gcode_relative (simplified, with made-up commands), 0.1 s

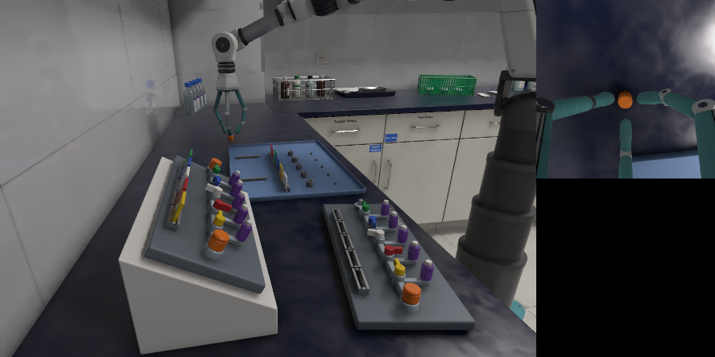R 274 -812 36, 0 1 -100, -28 96 1, 34, tips 0 -23 199, 20 12 199, -20 12 199. Base. Camera 985 122 326, -64 -67 -38, -72 70 -2

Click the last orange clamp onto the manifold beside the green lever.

G91 G1 X-0.6 Y0.0 Z-4.6 A0.0 B0.0 C0.0 S33.3
